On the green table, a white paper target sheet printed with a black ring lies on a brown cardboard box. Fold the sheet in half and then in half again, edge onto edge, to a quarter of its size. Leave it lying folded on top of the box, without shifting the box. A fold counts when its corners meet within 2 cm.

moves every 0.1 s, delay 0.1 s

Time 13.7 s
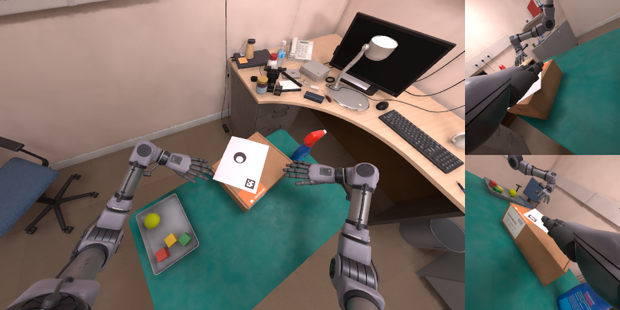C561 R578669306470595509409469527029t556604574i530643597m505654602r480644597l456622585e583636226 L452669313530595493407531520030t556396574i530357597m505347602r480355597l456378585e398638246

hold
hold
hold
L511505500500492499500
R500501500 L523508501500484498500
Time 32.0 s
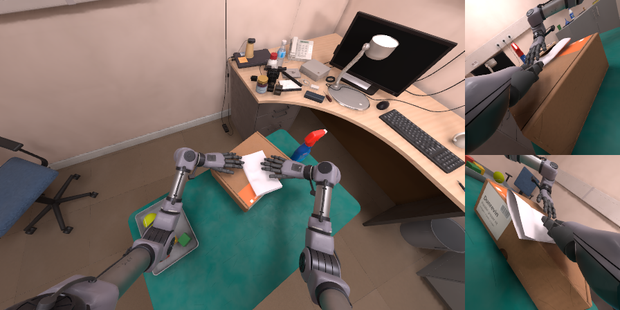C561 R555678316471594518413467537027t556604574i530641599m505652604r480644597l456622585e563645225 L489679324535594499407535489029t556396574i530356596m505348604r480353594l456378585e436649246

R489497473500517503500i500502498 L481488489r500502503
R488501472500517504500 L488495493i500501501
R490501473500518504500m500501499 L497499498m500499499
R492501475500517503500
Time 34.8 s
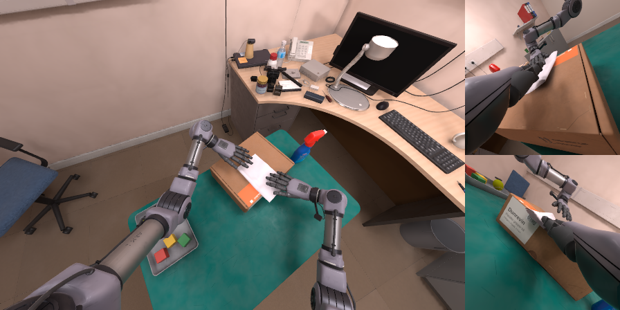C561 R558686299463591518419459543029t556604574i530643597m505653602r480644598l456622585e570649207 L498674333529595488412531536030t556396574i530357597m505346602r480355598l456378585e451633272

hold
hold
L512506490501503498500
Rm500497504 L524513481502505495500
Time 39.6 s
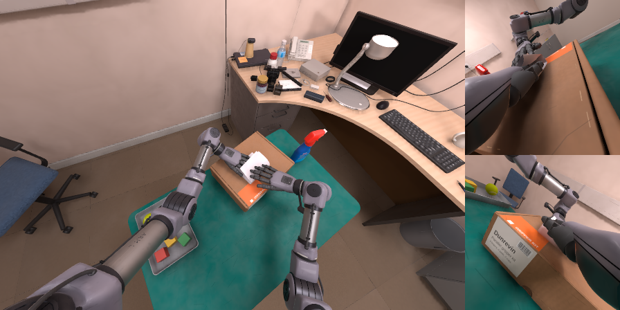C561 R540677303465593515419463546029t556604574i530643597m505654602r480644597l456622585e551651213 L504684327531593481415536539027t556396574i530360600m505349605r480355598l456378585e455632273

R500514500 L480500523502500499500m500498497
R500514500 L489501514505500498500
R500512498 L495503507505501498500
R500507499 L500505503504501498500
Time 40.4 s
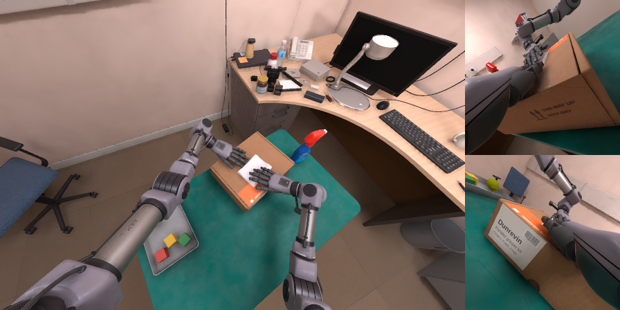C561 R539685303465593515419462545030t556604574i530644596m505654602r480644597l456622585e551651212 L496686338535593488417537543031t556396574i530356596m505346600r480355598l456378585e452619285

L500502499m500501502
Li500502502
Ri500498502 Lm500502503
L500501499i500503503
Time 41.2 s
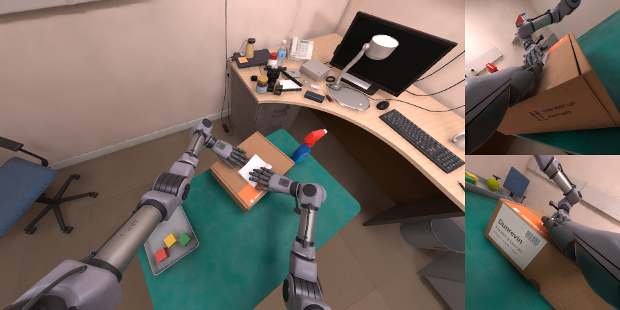C561 R539685303465593515419462545029t556604574i530643597m505654602r480644597l456622585e551651212 L496685338535593488417536543029t556396574i530358598m505347603r480355598l456378585e451622282

R501496500 L503503496i500501501
R501490500499500499500 L502505498
R507481504495499495500 Lm500501501
R514475508491498492500i500501499
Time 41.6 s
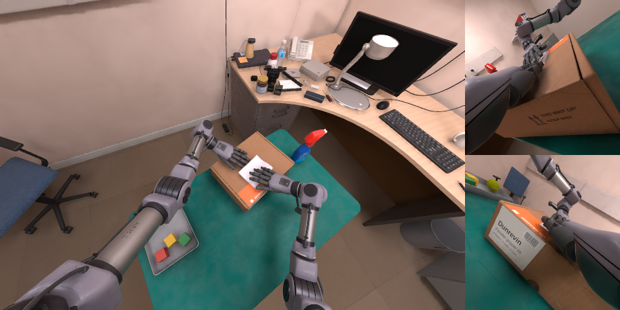C561 R540682303466593513419464546029t556604574i530642598m505654602r480644597l456622585e551651214 L497685337535593488417537543030t556396574i530357596m505346601r480355598l456378585e452623282

R517478511490498490500
R517485510489498490500 Lm500502503
R515496508489498491500 Li500502503
R513502507491498492500
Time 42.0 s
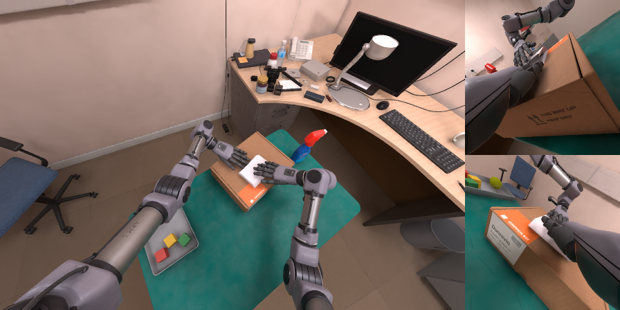C561 R547674306478598500414481547029t556604574i530643597m505654602r480644597l456622585e552647224 L497686337535593488418537543030t556396574i530356596m505346601r480355598l456378585e452623282

R508506504495499495500 Lm500503503
R502509500
R500508499 Li500503503m500503503
R499506500
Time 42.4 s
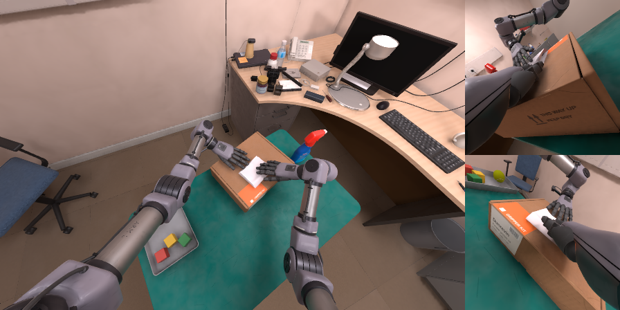C561 R550677308486599491412492547029t556604574i530643597m505654602r480645597l456622585e552644230 L497686337535593488418537543030t556396574i530356596m505346601r480355598l456378585e452623282

R497503502
R494502504 Li500503504m500503504
R492501507r500499501
R493501507m500498502r500499502
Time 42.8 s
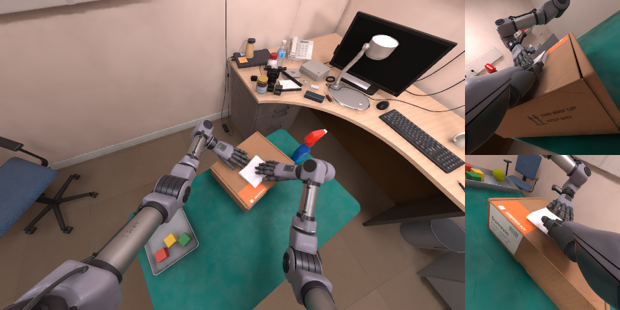C561 R549678309485599491412491547030t556604574i530643597m505654601r480645596l456622585e551644231 L497686337535593488418537543030t556396574i530356596m505346601r480355598l456378585e452623282

R495501504
Rm500498502
Li500503503
Li500502502m500503503
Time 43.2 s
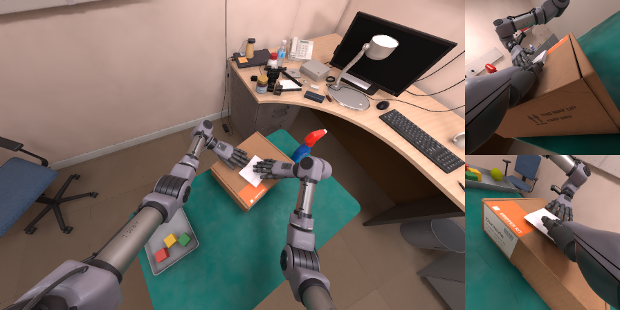C561 R547678311485599492412491547029t556604574i530643597m505653602r480645597l456622585e550643232 L497685337536593488418537543030t556396574i530356597m505346602r480355598l456378585e452623282

hold
L498500499i500503503m500504503
Rm500499502 L494498499
L486498500
L479497500m500502502
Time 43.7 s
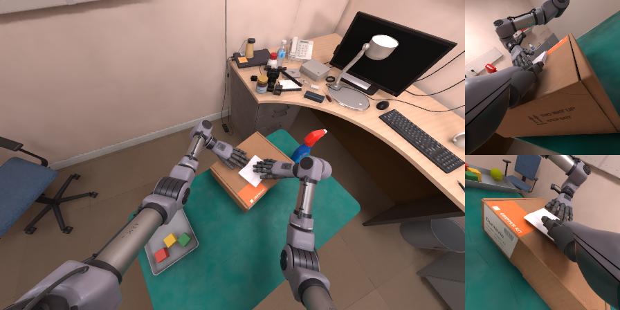C561 R547678311485599492412491547029t556604574i530643597m505654601r480645597l456622585e550643232 L496685337535593488417537543028t556396574i530358598m505349603r480355598l456378585e451624281

L484486497501498501500i500501500
L496475492500496501500i500498498m500499499
Rm500498502 L503480482500491501500m500497498
L505490474500486501500
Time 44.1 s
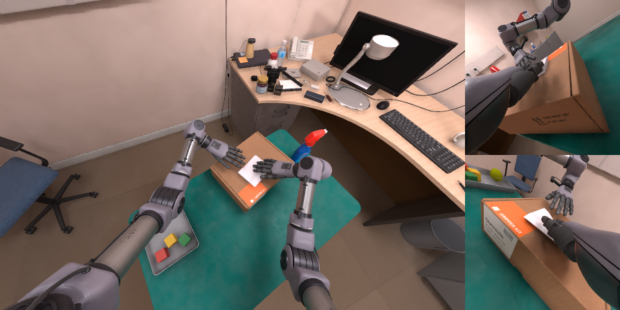C561 R547678311485599492412491547029t556604574i530643597m505654602r480645597l456622585e550643232 L491677335534594490415535539028t556396574i530358598m505350604r480355598l456378585e446631275

L505498468500484501500m500498498
Rr500498502 L506501469500484501500
L505510477500488501500
Rm500497503 L503519484500492500500
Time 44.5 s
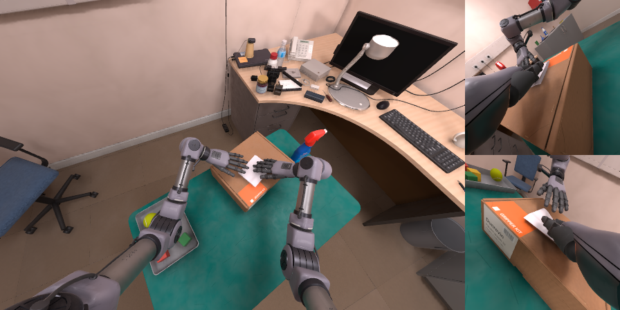C561 R547678311485599492412491547029t556604574i530643597m505654601r480645597l456622585e550643232 L493677323533594499407533519030t556396574i530357597m505347602r480355598l456378585e443646255

L501520492500495500500
R500500499 L501514497
R501496500 L501509500
R501491499 L500506500
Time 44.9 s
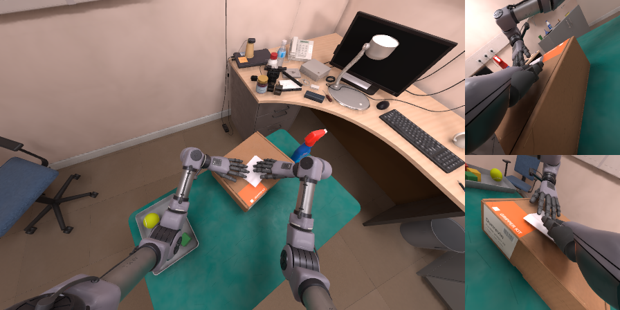C561 R547677311485599492412491547028t556604574i530643597m505652603r480644598l456622585e550643232 L494684319533594501406533513030t556396574i530356596m505346601r480355598l456378585e443649247

R504487494502499502500m500500501
R507487488505498505500m500502498r500501499 Lm500501502
R512497481508497508500 L501502499
R514508478509496509500 Li500502502m500502503
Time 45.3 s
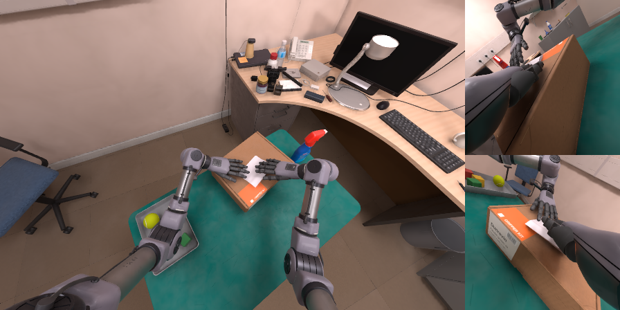C561 R550673307479598498412482544029t556604574i530643597m505653603r480644598l456622585e555646226 L494685320534594501407533513031t556396574i530355595m505345600r480355598l456378585e443649247

R513519480508497509500 L500502499i500503503m500503503
R510524485507498507500
R505522492504499504500 Lm500503503
R501516497 Li500503503
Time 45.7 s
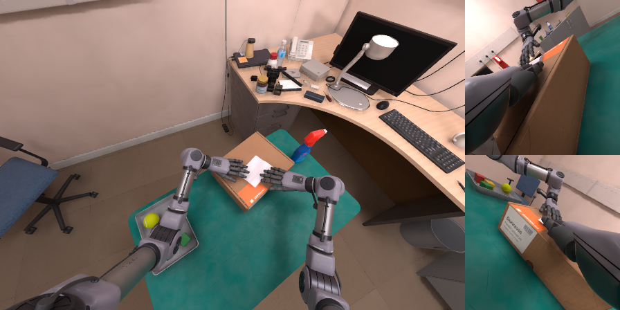C561 R554681301469595507413469538029t556604574i530643597m505653602r480644598l456622585e564648216 L494685319534594501407534513031t556396574i530356596m505345600r480355598l456378585e442649247

R499512500 Li500503504m500503504
R500509499 Lm500504504
R500498499
R498487498 Lm500504504
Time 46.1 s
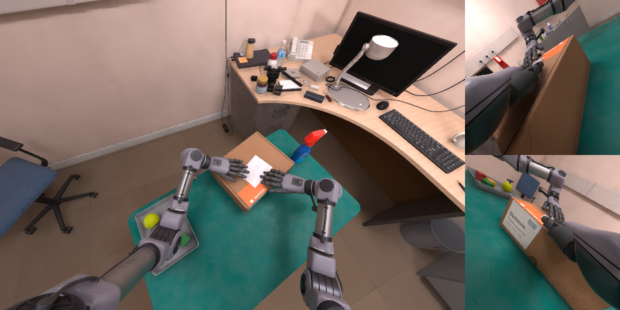C561 R554683301468595508413468538030t556604574i530643597m505655600r480646595l456622585e564648215 L494685320535594501407534513030t556396574i530356596m505346601r480355598l456378585e442649247

R491488490m500497503r500497503 Li500504504
R484494482m500499501r500499501
R481500478
R483502479r500501499 Lm500504504
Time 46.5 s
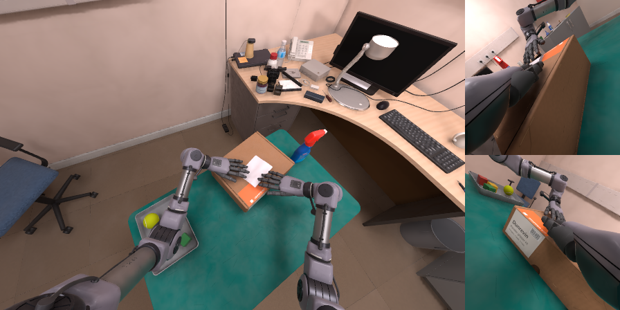C561 R548680294469595507413469538029t556604574i530643597m505653602r480644598l456622585e560651210 L494685320535594500407534513030t556396574i530357596m505346601r480355598l456378585e442649247

R490510486 Lm500504505
R497516495
R500504500
R502488503
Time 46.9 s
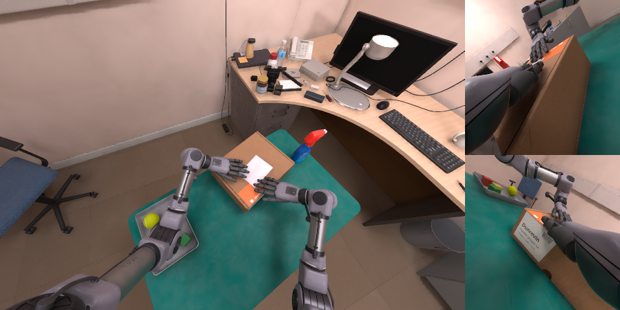C561 R546684291469595507413469538030t556604574i530643597m505655600r480646596l456622585e557652206 L494685320535594501407534513030t556396574i530357597m505346602r480355598l456378585e442649247

R515488517r500499502 Li500503504
R530495533
R538499541
R535501538r500499500
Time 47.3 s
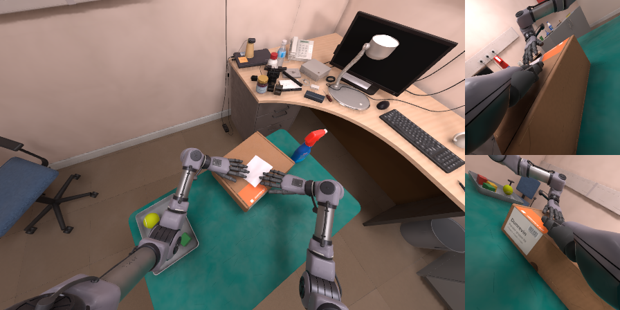C561 R556680303469595506413469538029t556604574i530643597m505653602r480645598l456622585e566647218 L494685320535594501407534513030t556396574i530357597m505346602r480355598l456378585e442649247

R521510523
R507517507r500500499
R499514498
R499507498
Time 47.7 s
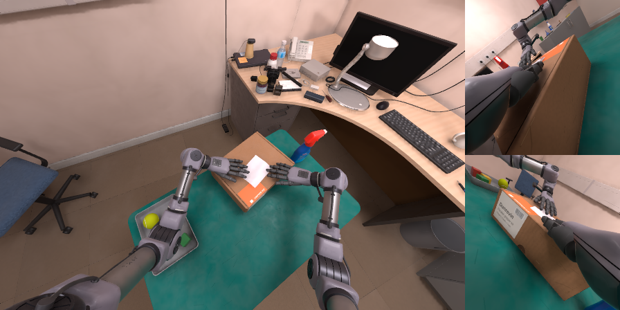C561 R562684309468595507413468538030t556604574i530643597m505656599r480646595l456622585e569643226 L494685320535594501407534513030t556396574i530357597m505346602r480355598l456378585e442649247

Rr500498503 Li499504504
Rm500496505r500497504
R498502498m500495506
R498493498r500496505
R498483498m500494507 L498502499
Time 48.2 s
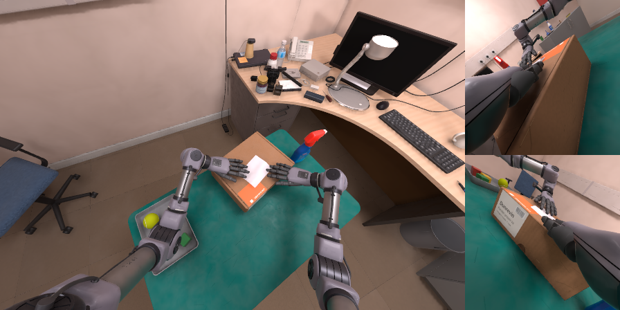C561 R562685309468594508413467538030t556604574i530643597m505656599r480647595l456622585e570643225 L494685320535594501407534513030t556396574i530357597m505347602r480355598l456378585e442649247

R499474497r500497504 L498500499
R501467495m500499501r500500499 L499498499m500504504
R505470486m500502498r500501498 L499496499
R509475477m500503497 L500494500i500502502
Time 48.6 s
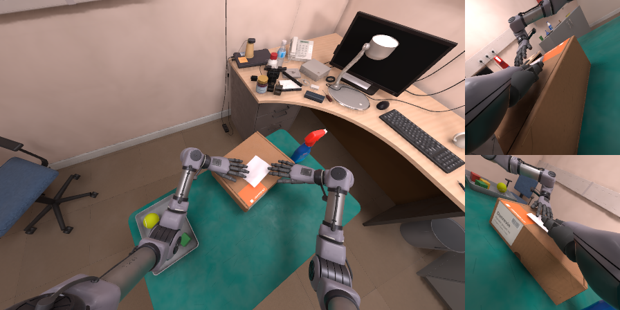C561 R562672308469595507413469538028t556604574i530643597m505651605r480643600l456622585e572644222 L494684320534594501407534513028t556396574i530359599m505348604r480355598l456378585e442649247

R511478471 L500493499
R511481472 L500492500i500498498m500498498
R507489483r500501500 L500492500i500497497m500497497
L500491501m500497497
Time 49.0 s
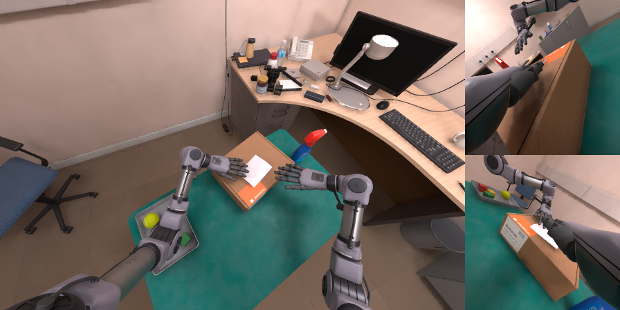C561 R566664297470595507413470538029t556604574i530643597m505653602r480644598l456622585e579644214 L494681319533594501406533513027t556396574i530360600m505350605r480355598l456378585e442649247

L500491501m500498498
Rr500500499 L500491501i500499499
Rr500501498 L500493500
L500491500
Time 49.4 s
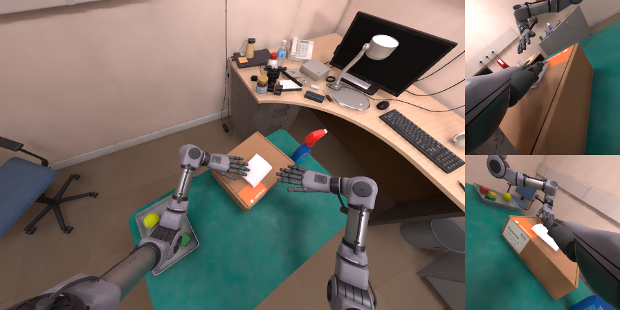C561 R567663296469595507413469538029t556604574i530643597m505653602r480644598l456622585e581644212 L494677320533594501406533513030t556396574i530357597m505347602r480355598l456378585e443649247

Rr500501498 L499480506499499498500
Rr500502497 L498470514499498495500
Rr500502497 L497473526498497490500
L496481534496496487500
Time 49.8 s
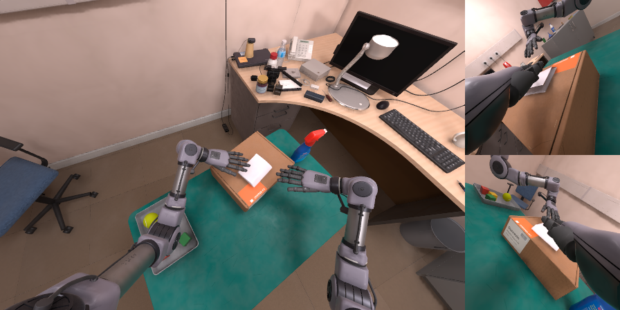C561 R567663296469595507413469538029t556604574i530643597m505653602r480643600l456622585e581644212 L494669322536593500407536512030t556396574i530357597m505346602r480355598l456378585e441648251

L495485537496495486500
Rr500503497 L496487535497495487500
L498492521498497492500
R500500499r500503497 L499497507
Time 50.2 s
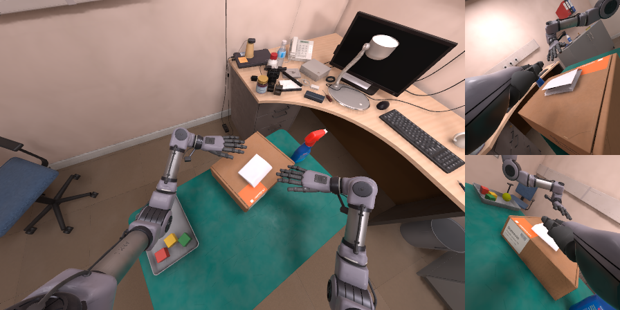C561 R567663296469595507413469538029t556604574i530643597m505653602r480644599l456622585e581644212 L492661338555584498416555503030t556396574i530357597m505346602r480355598l456378585e433640264

Rr500502497 L500501500500500499500
hold
hold
Rr500501498
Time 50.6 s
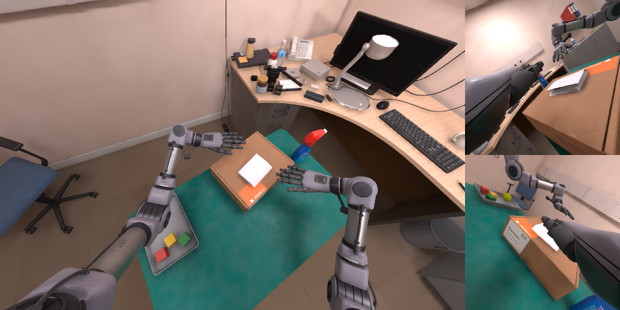C561 R567663296469595507413469538029t556604574i530643597m505653602r480644599l456622585e581644212 L492661339556583498417556502030t556396574i530357597m505346602r480355598l456378585e433640265

Rr500501498
Rr500502497
Rr500502497 L501501499
hold
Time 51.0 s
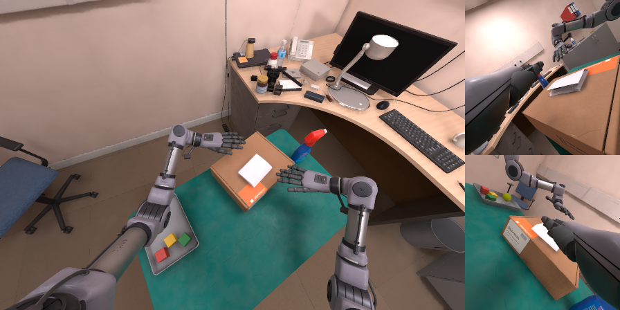C561 R567663296469595507413469538029t556604574i530643597m505653602r480642601l456622585e581644212 L492661339556583498417556503030t556396574i530357597m505346602r480355598l456378585e433640265

hold
hold
hold
hold
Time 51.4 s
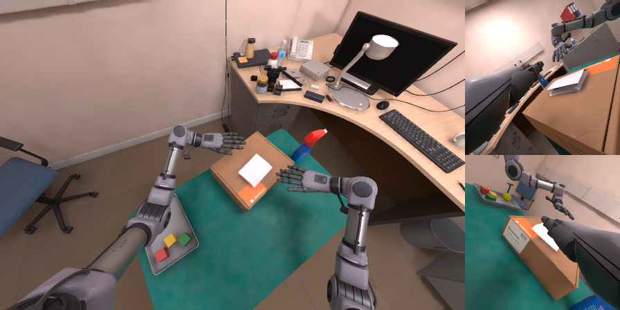C561 R567663296469595507413469538029t556604574i530643597m505653602r480642601l456622585e581644212 L493661339556583498417556503030t556396574i530357597m505346602r480355598l456378585e433640264

hold
hold
hold
hold
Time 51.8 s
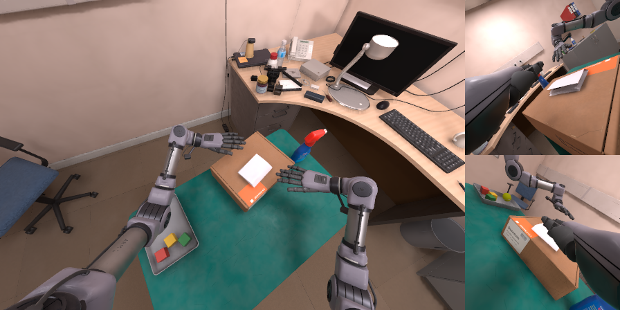C561 R567663296469595507413469538029t556604574i530643597m505653602r480642601l456622585e581644212 L493661339556583498417556503030t556396574i530357597m505346602r480355598l456378585e433640264

done
